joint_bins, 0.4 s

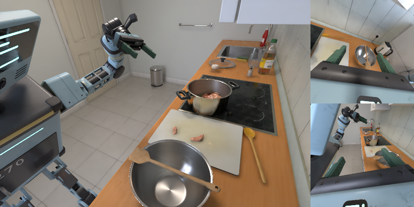R joints 90 17 -2 129 -80 88 -3, 356 -84 364, 6 99 -15, 98 -3 22, 110. L joints 61 90 24 117 -80 73 35, 424 412 408, 89 -28 -36, -19 -94 27, 92. Torso joints 386. Camera 753 -82 579, -43 71 -55, 88 48 -5

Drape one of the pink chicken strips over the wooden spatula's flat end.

128 128 128 128 128 128 128 255 86 159 100 132 98 89 164 181 128
